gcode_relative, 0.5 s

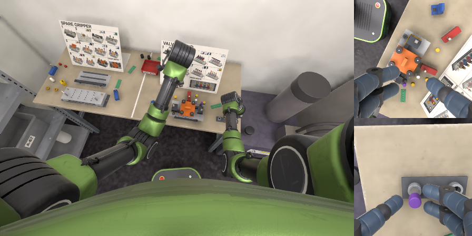R 460 -377 47, 0 -1 -100, 17 99 -1, 23, tips 0 -21 146, 12 20 146, -12 20 147. L 554 -36 349, -1 0 -100, 98 18 -1, 32, tips 0 25 146, 12 -24 146, -12 -24 147. Base. Head -4 67. Camera 93 -6 965, 39 -3 -92, -7 -100 0

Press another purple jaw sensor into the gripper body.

T1 G91 G1 X0.0 Y0.0 Z0.0 A0.0 B0.0 C0.0 S6.8
T1 M100 (thumb) 0.0 6.5 0.0
T1 M100 (index) 0.0 -4.8 0.0
T1 M100 (middle) 0.0 -6.1 0.1
T2 G91 G1 X0.0 Y0.0 Z0.0 A0.0 B0.0 C0.0 S32.0
